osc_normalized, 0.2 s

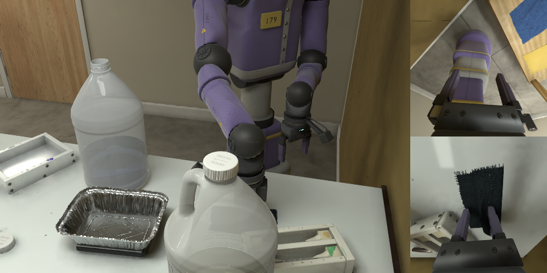R 419 -320 882, 0 0 -100, -80 60 0, 34. L 225 -29 831, 0 0 -100, 0 -100 0, 68. Camera 922 -674 1428, -76 41 -50, 48 88 -2

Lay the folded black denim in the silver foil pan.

[-0.004, -0.002, 0.014, 0.003, 0.003, 0.002, -0.54, 0.000, 0.000, 0.000, 0.000, 0.000, 0.000, -1.00]
